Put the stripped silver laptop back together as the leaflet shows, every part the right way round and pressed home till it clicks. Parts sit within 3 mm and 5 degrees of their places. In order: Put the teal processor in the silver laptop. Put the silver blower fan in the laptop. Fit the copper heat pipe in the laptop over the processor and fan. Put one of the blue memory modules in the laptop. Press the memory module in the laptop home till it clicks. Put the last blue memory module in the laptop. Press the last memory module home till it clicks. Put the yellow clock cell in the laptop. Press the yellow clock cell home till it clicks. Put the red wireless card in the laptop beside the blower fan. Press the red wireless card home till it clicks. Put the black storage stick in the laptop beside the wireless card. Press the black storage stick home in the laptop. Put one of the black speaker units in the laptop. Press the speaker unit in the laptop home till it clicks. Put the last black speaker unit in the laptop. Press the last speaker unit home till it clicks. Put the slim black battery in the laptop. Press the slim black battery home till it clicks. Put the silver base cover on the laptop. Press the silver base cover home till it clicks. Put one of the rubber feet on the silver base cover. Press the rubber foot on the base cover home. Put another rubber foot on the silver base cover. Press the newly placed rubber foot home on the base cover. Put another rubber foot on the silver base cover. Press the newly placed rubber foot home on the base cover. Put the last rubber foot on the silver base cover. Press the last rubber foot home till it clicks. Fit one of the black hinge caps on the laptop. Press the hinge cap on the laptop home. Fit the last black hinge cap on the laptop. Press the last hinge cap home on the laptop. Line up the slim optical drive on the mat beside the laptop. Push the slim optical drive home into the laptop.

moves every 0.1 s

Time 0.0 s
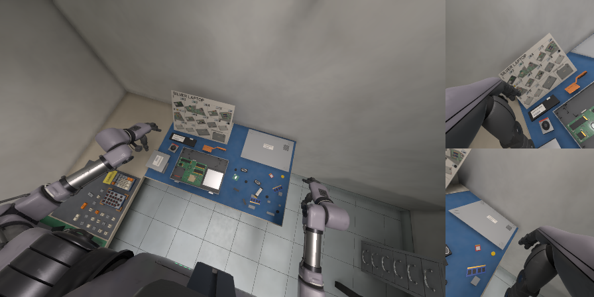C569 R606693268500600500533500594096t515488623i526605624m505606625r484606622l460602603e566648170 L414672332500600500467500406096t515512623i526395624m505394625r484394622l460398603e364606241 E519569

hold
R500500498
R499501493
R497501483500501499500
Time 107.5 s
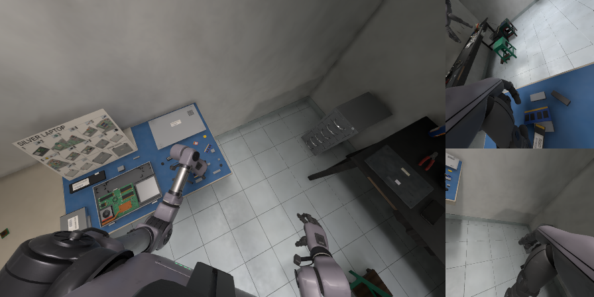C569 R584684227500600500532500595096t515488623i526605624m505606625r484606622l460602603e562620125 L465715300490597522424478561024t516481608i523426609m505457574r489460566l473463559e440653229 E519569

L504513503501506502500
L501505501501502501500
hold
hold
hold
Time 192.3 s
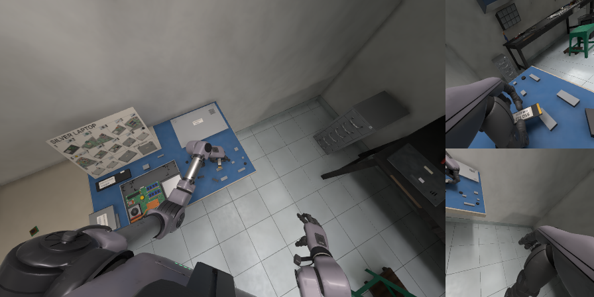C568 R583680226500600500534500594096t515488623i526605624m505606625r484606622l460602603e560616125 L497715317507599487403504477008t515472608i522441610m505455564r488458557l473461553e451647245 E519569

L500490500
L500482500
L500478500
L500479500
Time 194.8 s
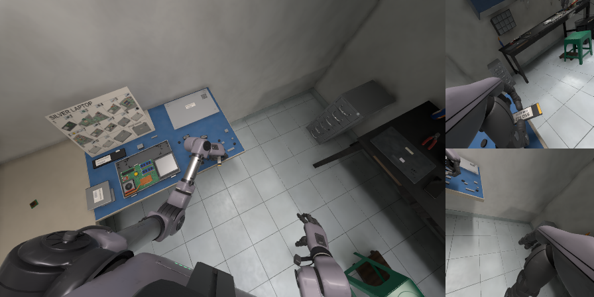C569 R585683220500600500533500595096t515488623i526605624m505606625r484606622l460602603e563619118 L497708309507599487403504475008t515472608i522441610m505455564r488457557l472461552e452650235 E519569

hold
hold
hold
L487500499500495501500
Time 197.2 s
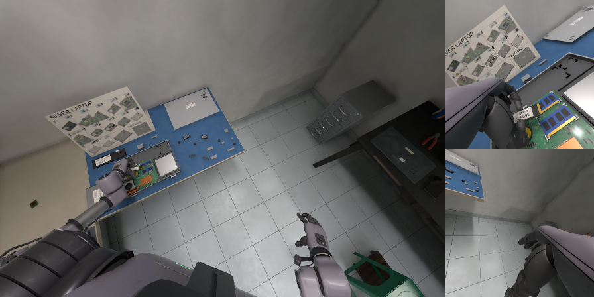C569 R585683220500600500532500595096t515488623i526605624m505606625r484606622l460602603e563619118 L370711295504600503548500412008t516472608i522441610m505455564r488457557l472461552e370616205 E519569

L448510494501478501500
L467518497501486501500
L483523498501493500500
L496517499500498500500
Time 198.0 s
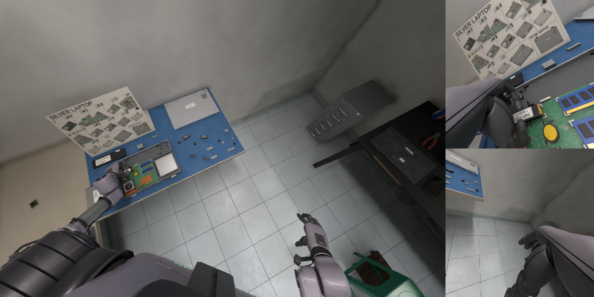C569 R585683220500600500533500595096t515488623i526605624m505606625r484606622l460602603e563619118 L357719294503600504562501422008t516472608i522441610m505455564r488457557l472461552e373621207 E519569

L499505501499499498500
L499509502498499496500
L500510502
L500508501
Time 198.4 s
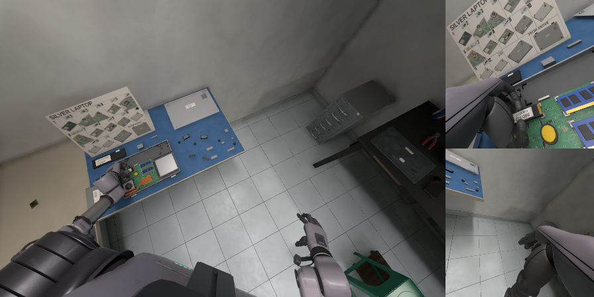C569 R585683220500600500533500595096t515488623i526605624m505606625r484606622l460602603e563619118 L357722294507600502563498422008t516472608i522441610m505455564r488457557l472461552e375624209 E519569

L500506499
L500504500
L500503500
hold
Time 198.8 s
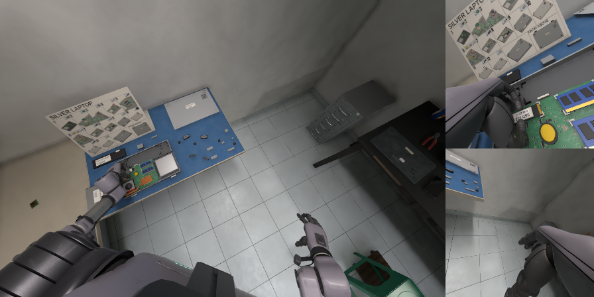C569 R585683220500600500533500595096t515488623i526605624m505606625r484606622l460602603e563619118 L357723294507600503563498422008t515472608i522441609m505455564r488457557l472461552e377625209 E519569

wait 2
Lt501497500i500504499
Lt500499500i500501500
Lt500501500i500499500
hold
Lt500501500i500499500
Lt500502500i500498500
Lt500504500i500496500
L500500500i500495500
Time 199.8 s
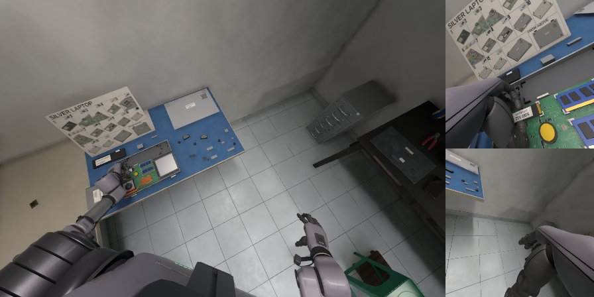C569 R585683220500600500533500595096t515488623i526605624m505606625r484606622l460602603e563619118 L357724294507600502563498422013t515475608i522438609m505455564r488457557l472461552e377626209 E519569

Lt500501500m500500502r500501501l500500501
Lt500498500i500497500m500501505r500502504l500501504
Lt500497500m500500506r500502506l500501505
L500499500m500500506r500501506l500501504
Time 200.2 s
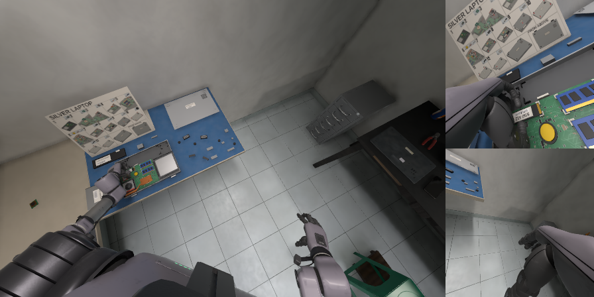C569 R585683220500600500533500595096t515488623i526605624m505606625r484606622l460602603e563619118 L357724294507600502563498422015t515475608i523434609m505456567r489459560l473462555e377625209 E519569

L500497500m500501505l500501503
L500494500r500500502
L500491500m500500502
Lr500500501l500500501
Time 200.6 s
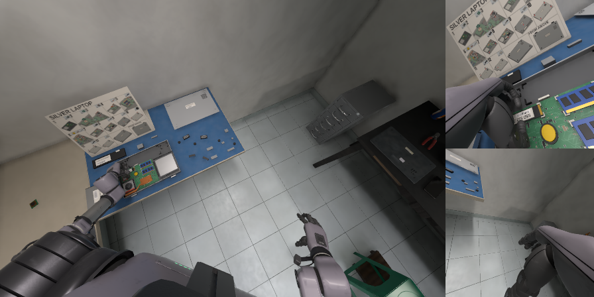C569 R585683220500600500533500595096t515488623i526605624m505606625r484606622l460602603e563619118 L357721294507600502563498422013t515474608i523434609m505457574r489460565l473463559e375623209 E519569

L500497500
hold
hold
L503499494496500500500
L507499489492500501500
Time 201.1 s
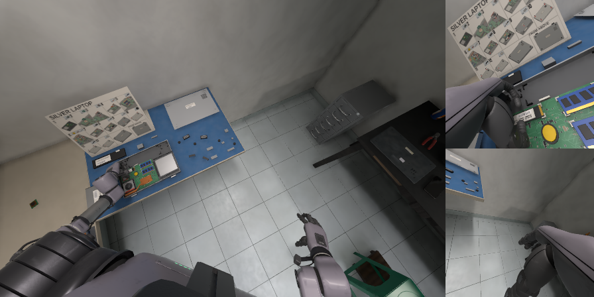C569 R585683220500600500533500595096t515488623i526605624m505606625r484606622l460602603e563619118 L358721293507600501563496422013t515473608i523434609m505456574r489460566l473463560e374622209 E519569

L508500488491500501500
L506503490493501501500
L504505494
L502506498
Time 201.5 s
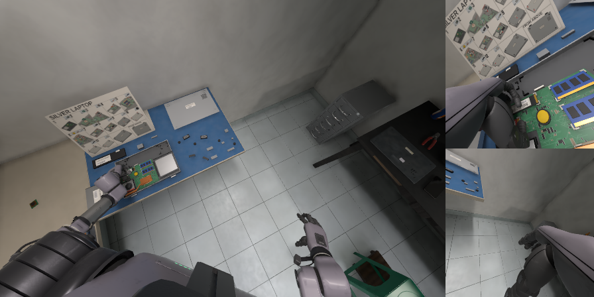C569 R585683220500600500533500595096t515488623i526605624m505606625r484606622l460602603e563619118 L360721289505599491562490422013t515473608i523434609m505456574r489460566l473463560e374622208 E519569

L500506500
L500506500i500500501
Li500499502
Li500497504
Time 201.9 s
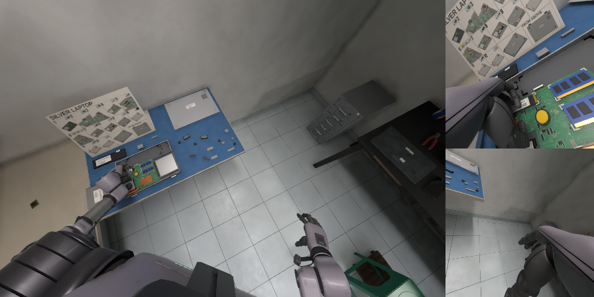C569 R585683220500600500533500595096t515488623i526605624m505606625r484606622l460602603e563619118 L360723289505600492562491422012t515473608i522437607m505456574r489460566l473463560e375624208 E519569

hold
Li500496505
L501502498t500502500i500493505
L501492498t500503500i501490505
L503481500i501489504
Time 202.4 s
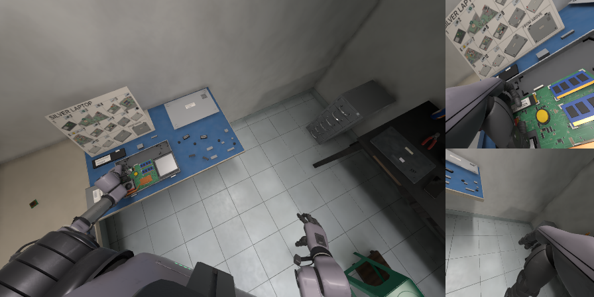C569 R585683220500600500533500595096t515488623i526605624m505606625r484606622l460602603e563619118 L360721289505600492562490422016t515475608i523432611m505456574r489460566l473463560e374622208 E519569

L508473506
L516473514500499500500i500502498
L530482525
L542491534501499501500i500504498
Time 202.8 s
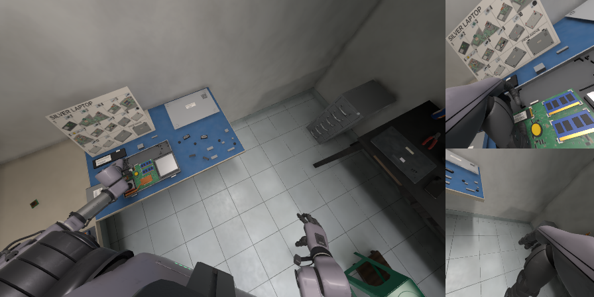C569 R585683220500600500533500595096t515488623i526605624m505606625r484606622l460602603e563619118 L369711296505600492563491423019t515476608i523429610m505456574r489460566l473463560e370617210 E519569

L550498539502499501500
L552500541502499501500
L553500543502499501500
L552500542502499502500
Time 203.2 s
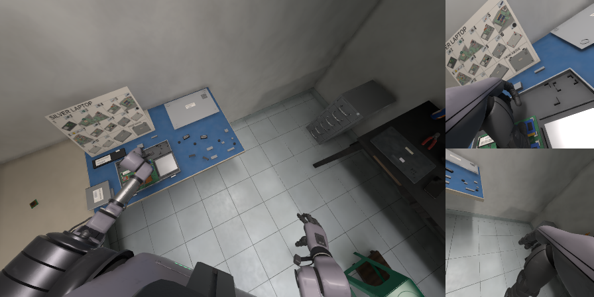C569 R585683220500600500533500595096t515488623i526605624m505606625r484606622l460602603e563619118 L390711313504600495565494424018t515476608i523431610m505456574r489460566l473463560e390637217 E519569

L551500541502498502500
L552500541502498501500
L553500543502499501500
L552500542502499502500
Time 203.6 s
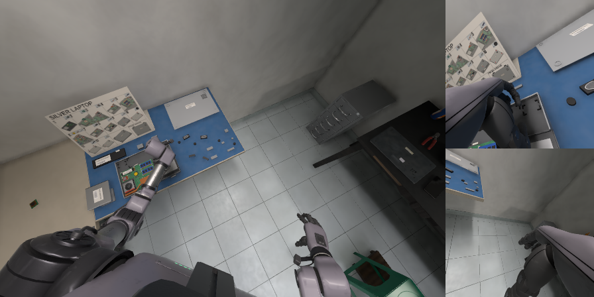C569 R585683220500600500533500595096t515488623i526605624m505606625r484606622l460602603e563619118 L412711330502600497566497425018t515476608i523431610m505456574r489460566l473463560e415649230 E519569

L552500541502499502500
L551500540503499501500
L550501540503499501500
L545504536502499501500
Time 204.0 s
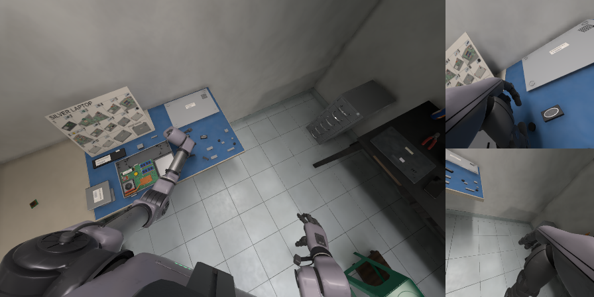C569 R585683220500600500533500595096t515488623i526605624m505606625r484606622l460602603e563619118 L433711347500600500567501426018t515476608i523431610m505456574r489460566l473463560e437648247 E519569

L532511525501499501500
L519517515
L507514505501500500500
hold
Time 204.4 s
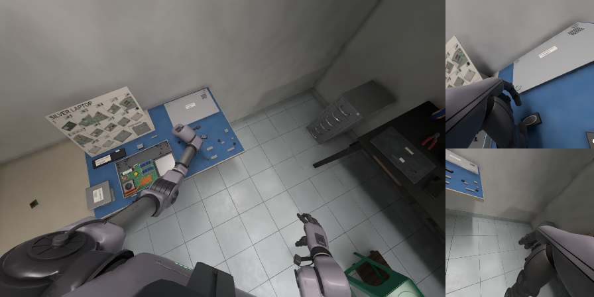C569 R585683220500600500533500595096t515488623i526605624m505606625r484606622l460602603e563619118 L440716353499600501568502427018t515476608i523431610m505456574r489460566l473463560e446644256 E519569

hold
L499500500
L499501500
L499509500500499500500
L500516499501498500500
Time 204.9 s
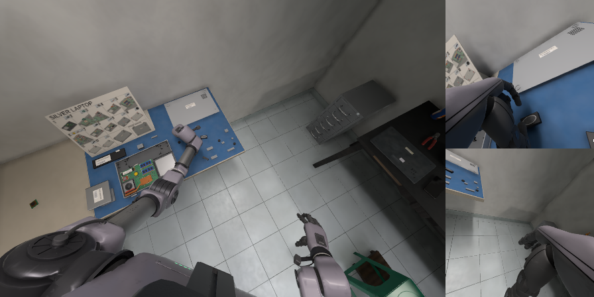C569 R585683220500600500533500595096t515488623i526605624m505606625r484606622l460602603e563619118 L440718353499600502568502427018t515476608i523431610m505456574r489460566l473463560e446644257 E519569

L500519499
L500517499
L499513501
L499508501
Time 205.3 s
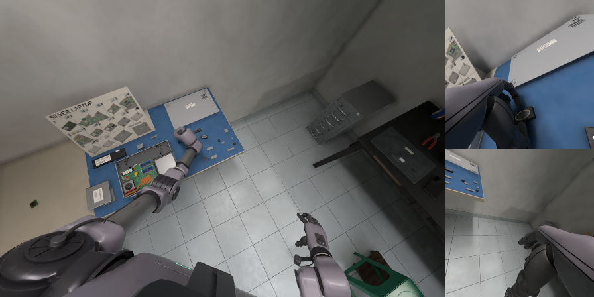C569 R585683220500600500533500595096t515488623i526605624m505606625r484606622l460602603e563619118 L440724352499600502569502428018t515476608i523431610m505456574r489460566l473463560e447642260 E519569

L500504500
hold
hold
hold
Lt500499500i499504500
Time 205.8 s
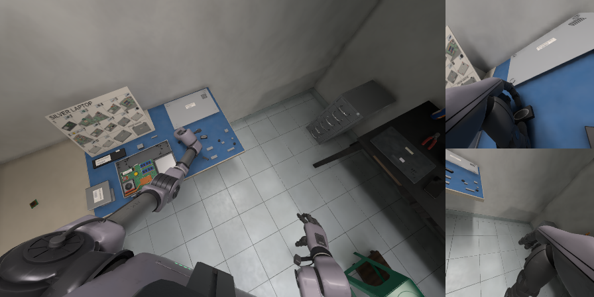C569 R585683220500600500533500595096t515488623i526605624m505606625r484606622l460602603e563619118 L440726352499600502569502428018t515476608i523431610m505456574r489460566l473463560e447642261 E519569

Lt500497500i499505500
Li499505500
Lt500497500i499505500
Li499505500
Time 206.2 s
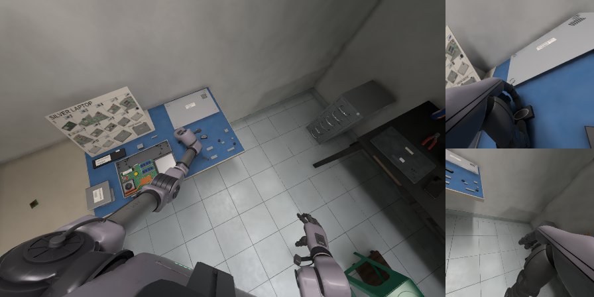C569 R585683220500600500533500595096t515488623i526605624m505606625r484606622l460602603e563619118 L440726352499600502569502428011t515473608i522438610m505456574r489460566l473463560e447642261 E519569

Lt500497500i499505500
Lt500497500i499505500
Lt501500500i500501499
Lt501498499i500503498m500500499r500500499l500500499
Lt501497498i500504497m500500497r500500497l500500497
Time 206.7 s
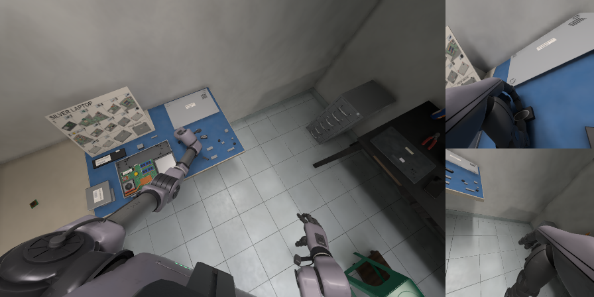C569 R585683220500600500533500595096t515488623i526605624m505606625r484606622l460602603e563619118 L440725352499600502569502428009t516472608i522440610m505456574r489460566l473463559e447642261 E519569

L500499500t500495499i499505498
L500497500t500495499m500500497r500500497l500500497
L500493500m500500497r500500497
L500489500t501494498i500505498m500500497l500499498
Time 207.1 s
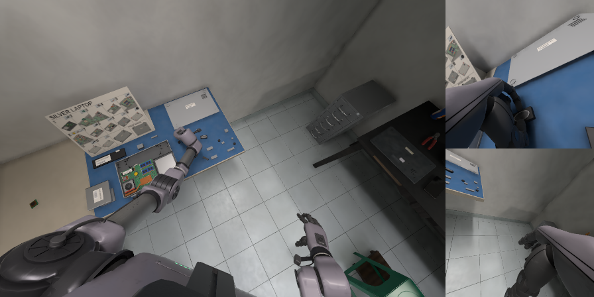C569 R585683220500600500533500595096t515488623i526605624m505606625r484606622l460602603e563619118 L439724352499600502569502428008t515472609i522441610m505456570r489460562l473463556e447643260 E519569

L500484500t501493497i499507497m500500497r500499497l500499498
L500482500
L500485500t501491497i499508496m500500497r500499498l500499498
L500492500m500500497r500499498l500499498
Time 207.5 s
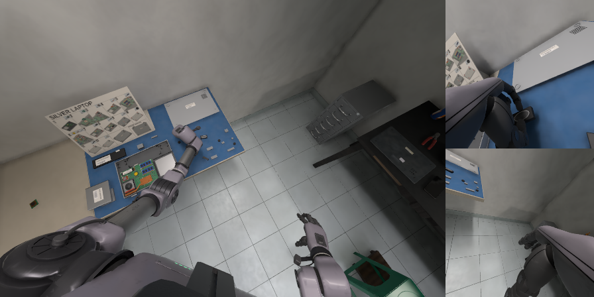C569 R585683220500600500533500595096t515488623i526605624m505606625r484606622l460602603e563619118 L440717353499600503569502428008t515472609i522441610m505456566r488459559l473461553e446644256 E519569

hold
Lm500499498r500499498l500499498
hold
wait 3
L499500501
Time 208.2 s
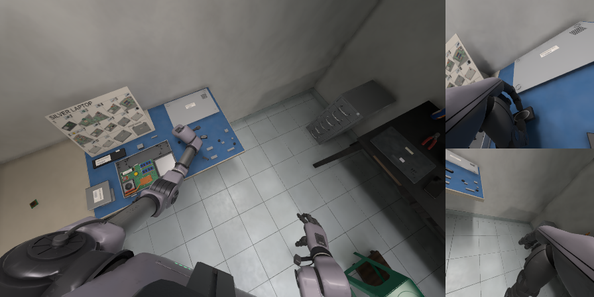C569 R585683220500600500533500595096t515488623i526605624m505606625r484606622l460602603e563619118 L440717352499600502569502428009t515472609i522441610m505455563r488457556l472460551e446644256 E519569

hold
L500500500500499500500
hold
L500498500
